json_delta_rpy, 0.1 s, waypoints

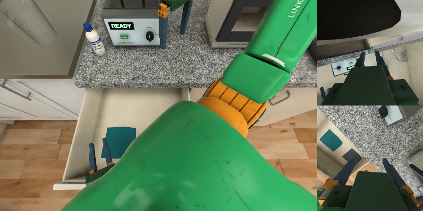R 311 -328 1065, 0 0 -100, 0 -100 0, 80. L 278 64 886, 89 -29 -35, 36 93 13, 32. Camera 92 -43 1348, 28 -28 -92, -71 -70 0

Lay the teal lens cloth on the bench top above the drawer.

{"right": {"position": {"x": 0.1, "y": 0.6, "z": 0.4}}, "left": {"position": {"x": 9.8, "y": -5.7, "z": -29.5}, "rotation": {"roll": 0.0, "pitch": 11.3, "yaw": 7.7}}}
